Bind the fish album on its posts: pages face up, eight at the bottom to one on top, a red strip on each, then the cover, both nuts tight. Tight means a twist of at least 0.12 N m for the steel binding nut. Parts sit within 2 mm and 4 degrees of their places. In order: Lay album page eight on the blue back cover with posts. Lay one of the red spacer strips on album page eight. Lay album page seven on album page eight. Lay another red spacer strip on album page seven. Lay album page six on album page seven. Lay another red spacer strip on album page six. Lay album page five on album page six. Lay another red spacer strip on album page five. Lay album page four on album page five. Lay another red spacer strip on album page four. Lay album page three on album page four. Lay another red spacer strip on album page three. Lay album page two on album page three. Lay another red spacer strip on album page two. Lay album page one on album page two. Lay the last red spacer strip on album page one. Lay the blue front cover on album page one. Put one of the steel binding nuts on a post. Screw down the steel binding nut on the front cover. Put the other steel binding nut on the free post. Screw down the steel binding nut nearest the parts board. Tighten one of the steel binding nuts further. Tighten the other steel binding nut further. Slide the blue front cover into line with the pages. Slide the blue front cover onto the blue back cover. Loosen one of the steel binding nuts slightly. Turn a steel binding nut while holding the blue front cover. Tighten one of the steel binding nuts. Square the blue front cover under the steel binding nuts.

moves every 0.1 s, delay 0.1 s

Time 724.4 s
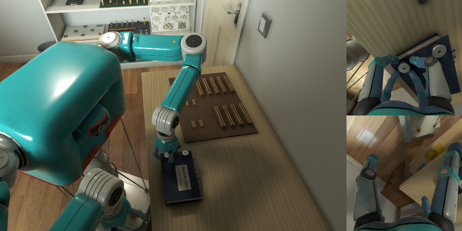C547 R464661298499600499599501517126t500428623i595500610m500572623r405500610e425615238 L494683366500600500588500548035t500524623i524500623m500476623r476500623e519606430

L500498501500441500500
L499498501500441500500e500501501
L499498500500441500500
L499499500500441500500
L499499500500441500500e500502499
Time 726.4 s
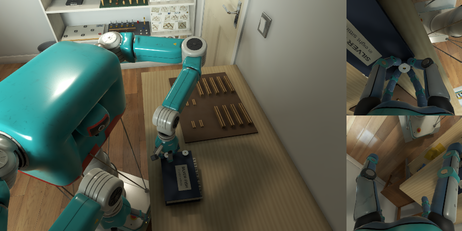C547 R464661297499600499599501517126t500428623i595500610m500572623r405500610e425615238 L494683366500600500402500478021t500518623i517500623m500483623r483500623e519610432

L499498500500559500500i476500486e500495499
L499498500499559500500t500482490i475500485m500524485r527500483
L499498500499559500500t500481489i473500483m500525484r528500481
L499498500500559500500r529500481e500496499
L499498500500559500500t500481488i472500482m500526483r529500480
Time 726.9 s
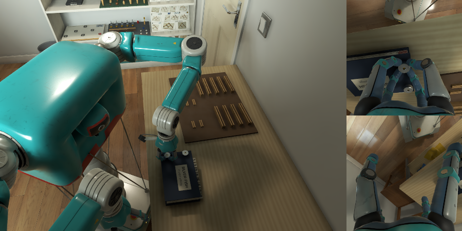C547 R464661298499600499599501517126t500428623i595500610m500572623r405500610e425615238 L494683366500600500438500579019t500516622i516500622m500484622r484500623e519609431

L499498500500559500500t500480488i471500481m500527482r530500480
L499498501500559500500r530500479e500496500
L499498500500559500500i470500480m500528481
L499498500500546500500t500479487m500529480r531500478
L500497501500522500500
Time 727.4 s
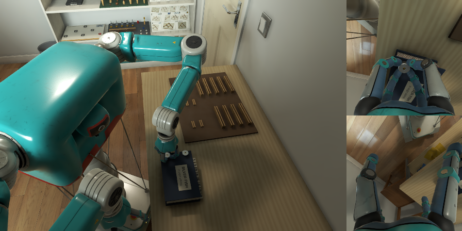C547 R464661297499600499599501517126t500428623i595500610m500572623r405500610e425615238 L494683365500600500542500591018t500516622i516500622m500484622r484500623e519607430

Lt500478486i469500479m500529479r532500477
Li468501478m500530478r533500476
L499498500
L499498500500513500500
L499498500500537500500e500496500
L499498500500554500500
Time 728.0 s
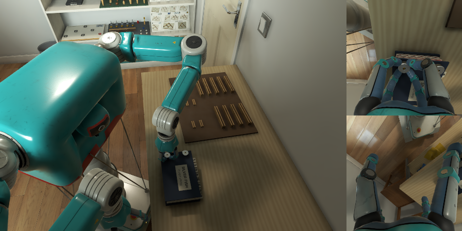C547 R464661297499600499599501517126t500428623i595500610m500572623r405500610e425615238 L494683365500600500558500581018t500516622i516500622m500484622r484500623e519607430

L499498500500559500500
L499498501500546501500
L499498501500522501500
hold
Lt500480487i468501477r532501476
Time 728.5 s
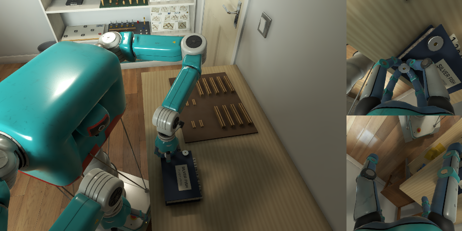C547 R464661297499600499599501517126t500428623i595500610m500572623r405500610e425615238 L494683366500600500599500513017t500514622i516500622m500485622r485500623e519606430

Li471501479m500528481r531501478
Li470501479r531501478
Li470501479m500528480
hold
Li469501477m500529479r532501476
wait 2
L499498500499525500500e499495498
L499498500499550500500
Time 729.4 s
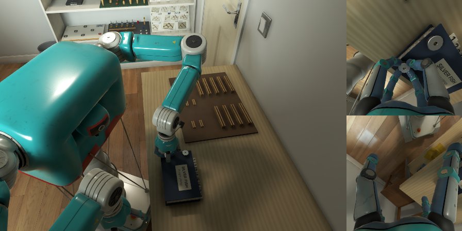C547 R464661297499600499599501517126t500428623i595500610m500572623r405500610e425615238 L494683366500600500600500508018t500515622i516500623m500485622r485500623e519606430

L499498501500558500500
L499498500500554500500
L499498500500534500500
hold
L499498500500502500500
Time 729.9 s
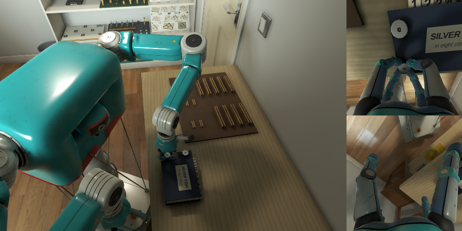C547 R464661298499600499599501517126t500428623i595500610m500572623r405500610e425615238 L494683366500600500572500431018t500516622i516500623m500485622r485500623e519605430

hold
hold
L499498500499525500500e499496498
L499498500499550500500
L499498500500558500500
L499498500500555500500
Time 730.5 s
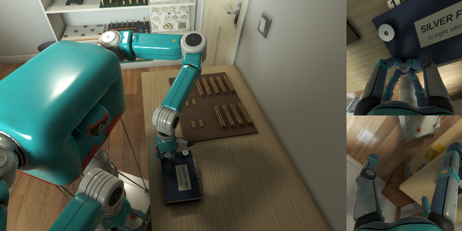C547 R464661297499600499599501517126t500428623i595500610m500572623r405500610e425615238 L494683366500600500542500409018t500516622i516500623m500484622r485500623e519604430

L499498500500534500500
L499498500500512500500
hold
hold
Lt500483490i475501484m500524485r526501483
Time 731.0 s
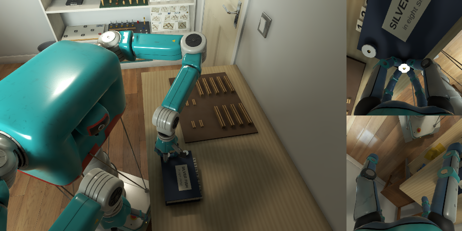C547 R464661298499600499599501517126t500428623i595500610m500572623r405500610e425615238 L494683366500600500490500400018t500516622i516500623m500484622r485500623e519605430

L499498500499496500500t500494497i490500496m500509496r510500496
L499498500499478500500t500501500i501500500m500499500r499500500
L499499500500458500500t500502500i502500500m500498500r498500500e500497500
L499499500500449500500t500503500i503500500m500498500r497500500
L499499500500448500500t500504500i503500500m500497500r497500500
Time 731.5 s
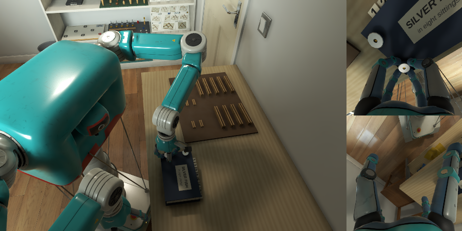C547 R464661297499600499599501517126t500428623i595500610m500572623r405500610e425615238 L494683366500600499533500406023t500518622i518500623m500482623r482500624e519604430

L500499501500447500500t500506500i506500499m500495500r493500499
L500499501501447500500t500504501i506500500
L499499500501448500500i506500500r493500500
L499498500500447500500i503500500r498500500e500501499
L500498501500447500500i500500501
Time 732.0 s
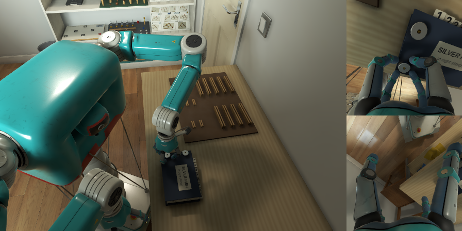C547 R464661297499600499599501517126t500428623i595500610m500572623r405500610e425615238 L494683365500600500597500477033t500523623i525500623m500477623r475500623e519606430

L500498501500448500500t500501500i499500500
L499498500500447500500
L499499500500447500500i499500500
L500499500500447500500e500501500
L500498500500448500500
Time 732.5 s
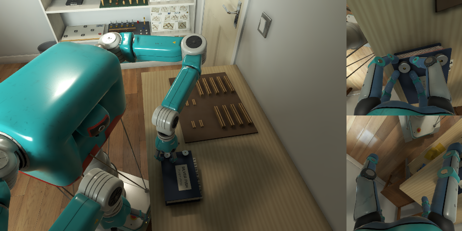C547 R464661297499600499599501517126t500428623i595500610m500572623r405500610e425615238 L494683366500600499572500570034t500524623i525500623m500476623r475500623e519607431

L499498500500448500500
L499499499500447500500t500496500m500503500r503500500
L499499498500447500500m500501500r504500500e500501499
L499498500500451500500t500495500m500499500
L499498501500470500500t500495500m500498500r504500500
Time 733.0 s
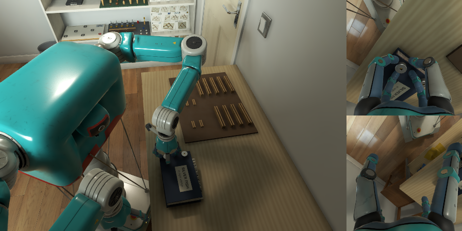C547 R464661297499600499599501517126t500428623i595500610m500572623r405500610e425615238 L494683365500600500481500598031t500521623i524500623m500476623r478500623e519608431

L499499500499489500500t500495500r504500500
Lt500495500r504500500
L500499500500504500500t500495500i501500500r504500500
L500499501500525500500t500495500i501500500r504500500
L499499501500543500500t500495500r504500500
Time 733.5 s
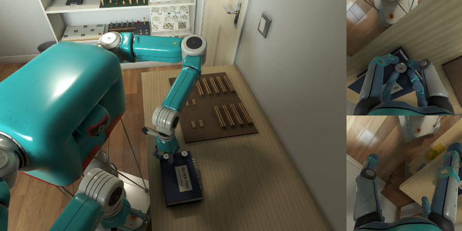C547 R464661297499600499599501517126t500428623i595500610m500572623r405500610e425615238 L494683365500600499470501595025t500513623i524500623m500475623r483500623e519608431

L499498500500532500500t500495500r504500500
L499498500500512500500t500495500r504500500
Lt500500499r504500500
Lt500495497i494500498m500506498r506500497
Lt500492496i490500497m500510497r509500495
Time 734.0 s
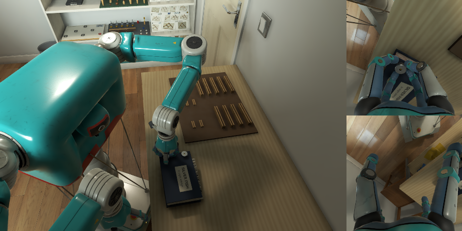C547 R464661298499600499599501517126t500428623i595500610m500572623r405500610e425615238 L494683366500600499507501600023t500510624i524500623m500474623r487500623e519608431

Lt500497499i497500499m500503499r502500498
Lt500501501i505500501m500498500r498500501
Lt500503501i508500502m500496501r496500501
Lt500504500i508500501m500495500r495500500
Lt500505500i507500500m500495500r494500500
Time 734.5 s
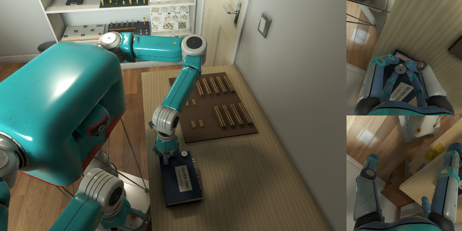C547 R464661297499600499599501517126t500428623i595500610m500572623r405500610e425615238 L494683366500600499507501600025t500511624i525500623m500473623r486500623e519608431

Lt500517499i512500500m500488500r487500500
Li508500500m500492500
Lt500511499i503500500m500495500
Lt500503500i497500500
Li495500500
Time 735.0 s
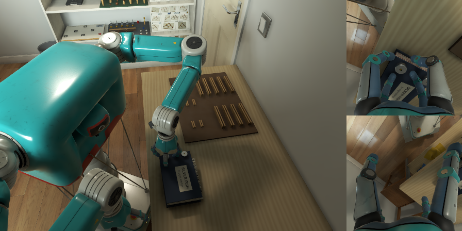C547 R464661297499600499599501517126t500428623i595500610m500572623r405500610e425615238 L494683366500600499507501600051t500528623i535500623m500464623r473500623e519608431

Li494500500
L499499499
L497499497
L495499495
L496499496e498497492
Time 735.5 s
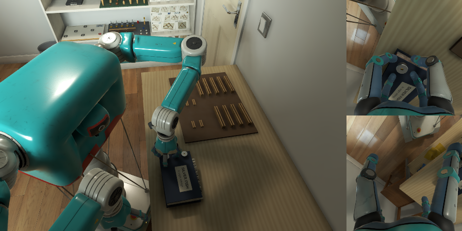C547 R464661298499600499599501517126t500428623i595500610m500572623r405500610e425615238 L493683365500600499507501600051t500528623i528500623m500464623r472500623e519608431

L498499498e499497496
hold
Lm500502500
Lt500494499i496500500m500505500r504500500
hold
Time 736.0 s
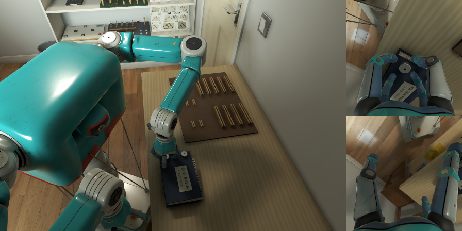C547 R464661297499600499599501517126t500428623i595500610m500572623r405500610e425615238 L493683364500600499507501600050t500527623i528500623m500464623r472500623e519608429

Lt500495500i496500500m500505500r504500500
Lt500496500i496500500m500505500r504500500
Lt500496500i496500500m500505500r504500500
Lt500495500i496500500m500505500r504500500
Lt500496500i495500500m500505500r504500500
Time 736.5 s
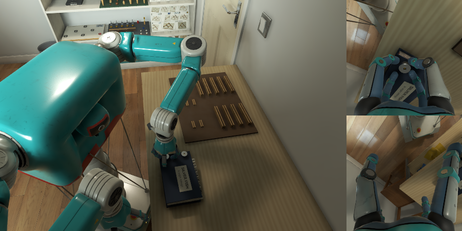C547 R464661297499600499599501517126t500428623i595500610m500572623r405500610e425615238 L493683364500600499507501600035t500519623i522500623m500471623r477500623e519607429

Lt500499500i495500500m500505500r504500500
Lt500501500i495500500m500505500r504500500
L499499500i495500500m500505500r504500500
Li495500500m500505500r505500500
Li495500500m500505500r505500500
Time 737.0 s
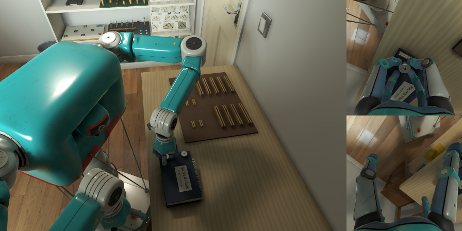C547 R464661297499600499599501517126t500428623i595500610m500572623r405500610e425615238 L493683364500600499507501600027t500519623i516500623m500478623r482500623e519608429

Li495500500m500505500r502500500
Li494500500m500505500r499500500
Li500500499m500505500
Lt500495498i492500496m500507497r508500497
Lt500486493i481500488m500518489r521500489
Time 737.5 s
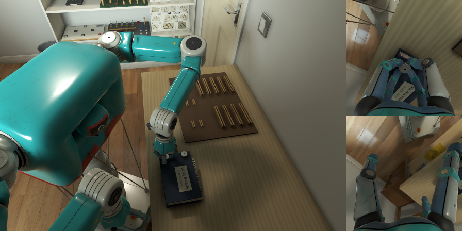C547 R464661297499600499599501517126t500428623i595500610m500572623r405500610e425615238 L492683364500600499507501600022t500519623i513500624m500483624r482500623e519607429

Lt500479488i471500479m500528481r530500480
Lt500478486i467500474m500530478r533500476
L500499500500507499500
L500498500500519499500
L500498500500520500500i468500475
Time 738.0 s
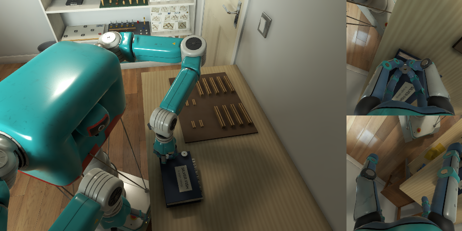C547 R464661298499600499599501517126t500428623i595500610m500572623r405500610e425615238 L493683364500600499516500599015t500515622i511500622m500486621r484500623e519608429

L500499500500510500500
hold
Lt500482488
hold
L499498500500507500500
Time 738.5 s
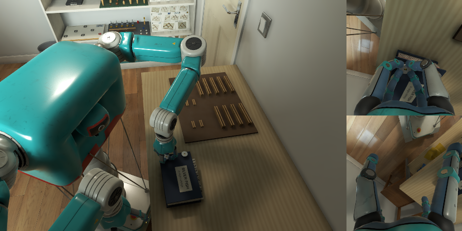C547 R464661297499600499599501517126t500428623i595500610m500572623r405500610e425615238 L493683364501600500529500596011t500513621i509500622m500488621r484500623e519607429

L499498500500519500500
L499498500500520501500
L499499500500510500500t500484490i473500479m500524483r531500479
Lt500483489i472500477m500525481r532500477
Lt500485491i474500481m500523485r529500481
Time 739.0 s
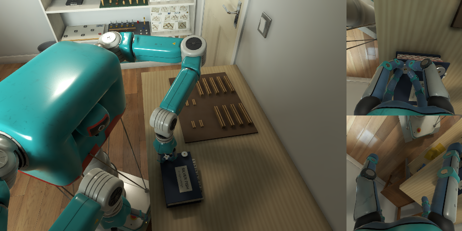C547 R464661298499600499599501517126t500428623i595500610m500572623r405500610e425615238 L493683364501600500550500587011t500513621i509500622m500488621r484500623e519607429

Lt500484490i472500479m500524483r531500479
Lt500486492i475500482m500521486r528500482
Lt500487493i477500484m500520488r527500484
L500500500t500488494i478500485m500518489r526500485
Lt500486492i475500482m500521486r529500482
Lt500484490i473500480m500523484r530500480
Lt500483489i472500478m500524482r531500478
Lt500481487i470500475m500527480r534500475
Lt500485491i476500483m500521486r527500483
Lt500495498i491500496m500508497r510500496
Lt500501500i502500500m500499500r499500500
Lt500503500i504500500m500497500r497500500
Lt500504500i504500500m500496500r496500500
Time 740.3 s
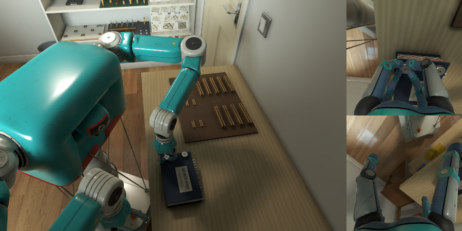C547 R464661298499600499599501517126t500428623i595500610m500572623r405500610e425615238 L493683364501600499550500587014t500514621i511500623m500487621r483500623e519607428

Lt500511501i514500500m500490501r490500500
Li514500500m500488501r488500500
Lt500508501i513500500m500491501
Li509500501m500494501r494500501
Li505500501
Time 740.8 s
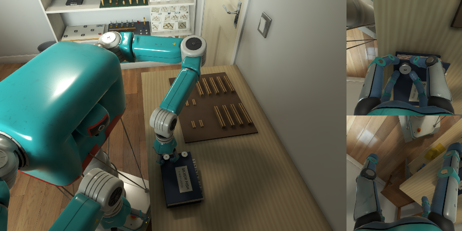C547 R464661297499600499599501517126t500428623i595500610m500572623r405500610e425615238 L493683364501600500550500587037t500526622i524500622m500476622r473500622e519608428

Lm500497501r499500501
Li500500501r500500501
L500499500i499500500m500497501
L501498500
L502498499r500500501
L502498499
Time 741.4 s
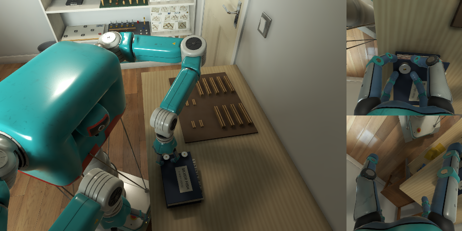C547 R464661297499600499599501517126t500428623i595500610m500572623r405500610e425615238 L493683364500600499550500587041t500527623i528500623m500472623r472500623e519607429

hold
L500498500r499500500
L500498500t500497500i496500500m500503500r505500500
Lt500496501i495500500m500505500r506500500
Lm500505500
Lt500496500i495500500m500505500r506500500
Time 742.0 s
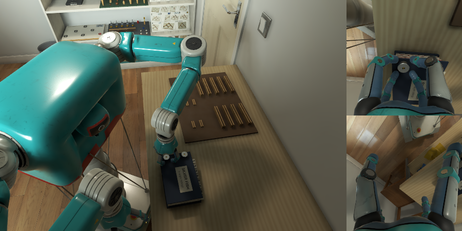C547 R464661297499600499599501517126t500428623i595500610m500572623r405500610e425615238 L494683363501600500549500587036t500524623i525500623m500475623r476500624e519607429

Lt500494500i495500500m500505500r506500500
Lt500494500i495500500m500505500r506500500
Lt500495500i495500500m500505500r506500500
Lt500494500i495500500m500506500r506500500
Lt500494500i499500500m500506500
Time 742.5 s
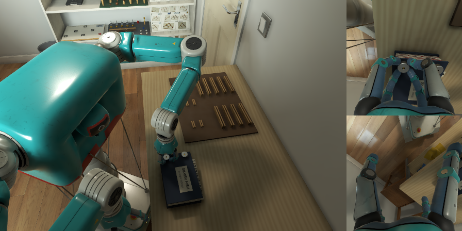C547 R464661297499600499599501517126t500428623i595500610m500572623r405500610e425615238 L494683363501600500549500587023t500517624i519500624m500481624r483500624e519607429

Lt500494497i491500496m500508496r509500495
Lt500486491i478500487m500521487r522500486
Lt500478484i468500478m500532477r532500476
Lt500477484i467500476m500533476r533500475
Lt500478485r532500476
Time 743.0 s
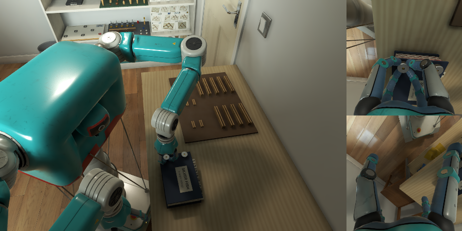C547 R464661297499600499599501517126t500428623i595500610m500572623r405500610e425615238 L494683363501600500549500587018t500514622i517500623m500483623r486500623e519607429

Lt500479486r531500477
Lm500532477
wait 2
L499498500500513500500
L499498500500523500500
L499497500500516500500
hold
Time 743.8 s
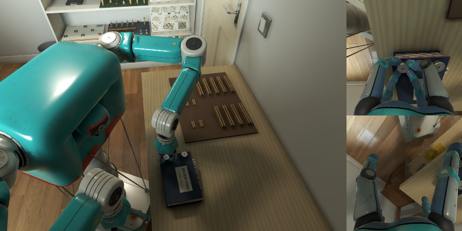C547 R464661297499600499599501517126t500428623i595500610m500572623r405500610e425615238 L494683363500600499564500577018t500514622i517500623m500483623r486500623e519608429

L499498501500501500500
hold
hold
L499497501500512500500e499496497
L499497501500523499500
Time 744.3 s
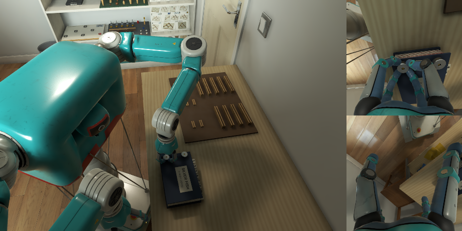C547 R464661297499600499599501517126t500428623i595500610m500572623r405500610e425615238 L494683363500600499570501572018t500514622i517500623m500483623r486500623e519608429

L499498501500517499500
hold
Lm501533476r531499477
hold
L499497501500504500500
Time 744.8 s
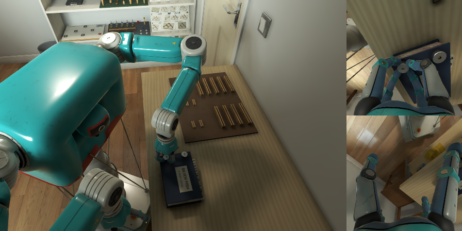C547 R464661297499600499599501517126t500428623i595500610m500572623r405500610e425615238 L494683363500600499582500557018t500514622i517500622m500483623r486500623e519607428

L499497501500525500500i467499476m501533476r531499477
L499498501500543500500i467499476m501533476r531499477
L499498501500531500500i467499476m501533476r531499477
L499497501500512500500i467499476m501533476r531499477
Li467499476m501533476r531499477
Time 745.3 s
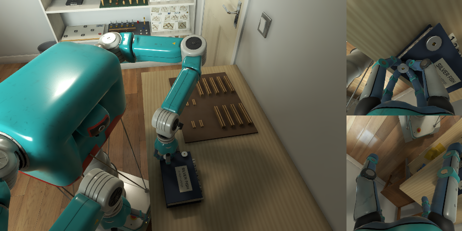C547 R464661297499600499599501517126t500428623i595500610m500572623r405500610e425615238 L494683363500600499599500516018t500514622i517500622m500483623r486500623e519607429

Li467499477m501533476r531499478
L499498501500503499500i467499477m502533476r531499478
L499498501500524499500i467499477m502533476r531499478e499494498
L499498501500543500500i467499477m502533476r531498478
L499498501500532500500i467498477m502533476r531498478
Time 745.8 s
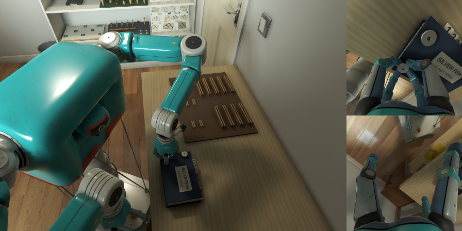C547 R464661297499600499599501517126t500428623i595500610m500572623r405500610e425615238 L494683363500600499599500490018t500514622i517500623m500483623r486500623e518606428

L499497501500512500500i467498477m502533476r531498478
Li467498477m502533476r531498478
Lt501480487i467498477m502533476r531498478
L499498501500503499500i467498477m502533476r531498478
L499498501500524499500i467498476m502533475r531498477
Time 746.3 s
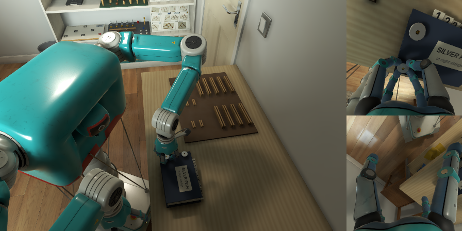C547 R464661297499600499599501517126t500428623i595500610m500572623r405500610e425615238 L494683363500600499595500470018t500514622i517500623m500483623r486500623e518606428

L500498501500543500500i467498477m502533476r531498478
L500498501500532500500i467498477m502533476r531498478
L500498501500512500500i467498477m502533476r531498478
Li467498477m502533476r531498478
Li467498477m502533476r531498478
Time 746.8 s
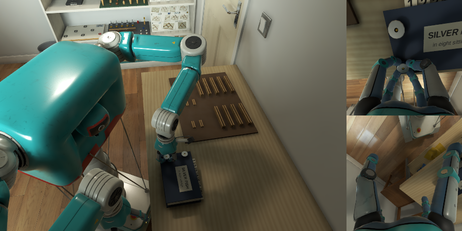C547 R464661297499600499599501517126t500428623i595500610m500572623r405500610e425615238 L494683363500600500573500432018t500514622i517500623m500483623r486500623e518606428

L500498500500504499500t501480487i467498476m502533475r531498477
L500498500500525499500t501480487i467498476m502533475r530498477
L500498501500543500500t501480487i467498476m502533476r530498478e500497500
L500498501499532500500t501480487i467498476m502533475r530498478
Lt501480487i467498476m502533475r530498478
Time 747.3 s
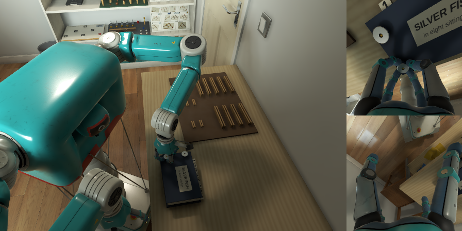C547 R464662297499600499599501517126t500428623i595500610m500572623r405500610e425615238 L493683363500600500541500409015t500513621i516500622m500484622r488500622e518606428

L501497500500502500500t501482489i470498479m502531477r528498480
Lt501482489i469498478m502531477r528498480
Lt501482489i469498478m503532477r528498480
Lt501486492i475498485m502526484r522498486
Lt500495498i490499496m501510496r509499496
Lt500500499i499500500m500501500r500500499
Lt500501499i501500499m500499499r499500499
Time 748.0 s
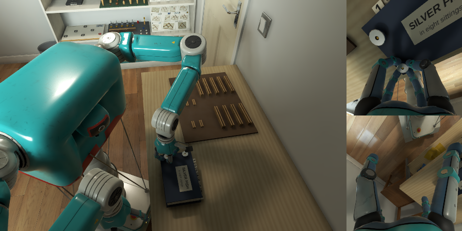C547 R464661297499600499599501517126t500428623i595500610m500572623r405500610e425615238 L494683363500600500536500407019t500514623i518500623m500481623r486500623e518605428

Lt500502499i502500499m500499499r498500499
Lt500503499i503500499m500498499r497500499
Lt500510501i508500500m500493500r489500500
Lm500491499
Lt500507501i504500501m500494500r492500501
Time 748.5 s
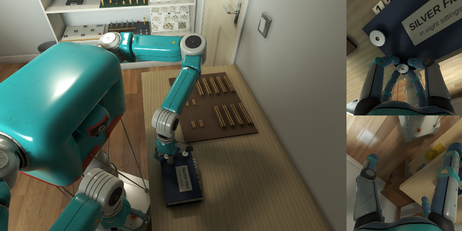C547 R464661297499600499599501517126t500428623i595500610m500572623r405500610e425615238 L494683363500600500536500407032t500521622i524500623m500476623r478500622e518605428

Lm500499501r497500501
L498497501
L498489501t500501500m500501500
L500482500
L504484501500498500500
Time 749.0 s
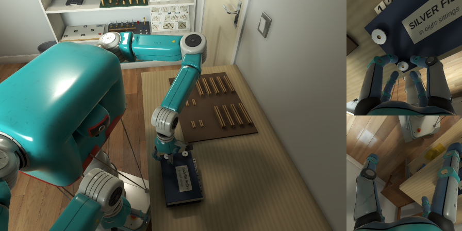C547 R464661297499600499599501517126t500428623i595500610m500572623r405500610e426615238 L494680363500600500536500407040t500526623i526500623m500473623r473500623e518604428

L509490502500493500500
L518494503500479500500
L525497505500464500500e501495511
L529498506500455500500e501497511
L529498506500451499500e501499511
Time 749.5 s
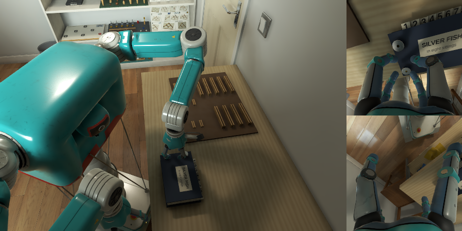C547 R464661297499600499599501517126t500428623i595500610m500572623r405500610e425615238 L503677365500600500570500429040t500527623i526500623m500473623r473500623e519601432

L521499505500451500500e501501508
L513498503500450500500e500498504
L506498501500450500500
L501498500500450500500
L499498500500450500500
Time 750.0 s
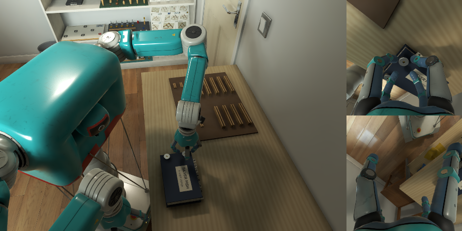C547 R464661297499600499599501517126t500428623i595500610m500572623r405500610e425615238 L512677367500600500599500516040t500527623i526500623m500473623r473500623e519601436

L499498500500450500500
L499498500500449500500e499495497
L499498500500449500500
L499498500500450500500
L499499501500450500500
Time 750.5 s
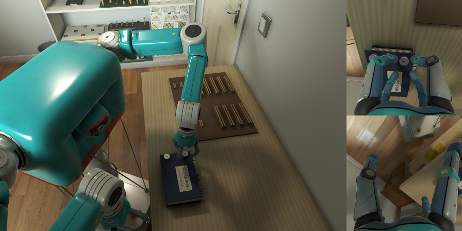C547 R464661297499600499599501517126t500428623i595500610m500572623r405500610e425615238 L512677367500600500543500590040t500527623i526500623m500473623r473500623e519599436

L499498501500450500500e499495498
L499498500500449500500
L499498500500449500500
L500498500500450500500
L500498500500450500500e499496498
